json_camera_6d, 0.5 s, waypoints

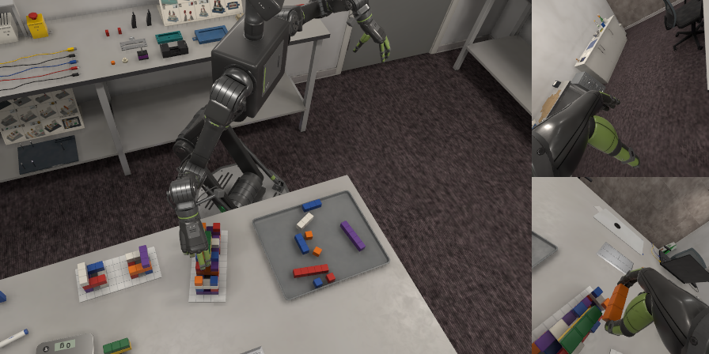R -200 232 1366, -6 59 81, 32 78 -54, 69, tips 15 5 124, 24 89 125, 7 89 125, -10 42 56, -22 42 51. L 408 -483 1747, -6 59 81, -90 -37 21, 96, tips 15 12 123, 21 -106 124, 4 -106 125, -13 -107 122, -28 -104 102. Base. Camera 1469, 6 -59 -81
{"right": {"position": [-0.200, 0.232, 1.366], "rotation": [0.945, -0.228, 0.235, 0.322, 0.776, -0.543], "gripper": 0.069, "thumb": [0.015, 0.005, 0.124], "index": [0.024, 0.089, 0.125], "middle": [0.007, 0.089, 0.125], "ring": [-0.010, 0.042, 0.056], "little": [-0.022, 0.042, 0.051]}, "left": {"position": [0.408, -0.483, 1.747], "rotation": [-0.423, 0.716, -0.554, -0.904, -0.374, 0.207], "gripper": 0.096, "thumb": [0.015, 0.012, 0.123], "index": [0.021, -0.106, 0.124], "middle": [0.004, -0.106, 0.125], "ring": [-0.013, -0.107, 0.122], "little": [-0.028, -0.104, 0.102]}, "base": [0.000, 0.000, 0.000]}

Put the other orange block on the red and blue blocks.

{"right": {"position": [-0.397, 0.258, 1.401], "rotation": [0.938, -0.245, 0.245, 0.341, 0.773, -0.534], "gripper": 0.054, "thumb": [0.017, 0.037, 0.120], "index": [0.023, 0.072, 0.125], "middle": [0.006, 0.071, 0.122], "ring": [-0.011, 0.042, 0.056], "little": [-0.021, 0.041, 0.051]}, "left": {"position": [0.407, -0.483, 1.747], "rotation": [-0.423, 0.717, -0.554, -0.904, -0.374, 0.207], "gripper": 0.096, "thumb": [0.015, 0.012, 0.123], "index": [0.021, -0.106, 0.124], "middle": [0.004, -0.106, 0.125], "ring": [-0.013, -0.107, 0.122], "little": [-0.028, -0.104, 0.102]}, "base": [0.000, 0.000, 0.000]}
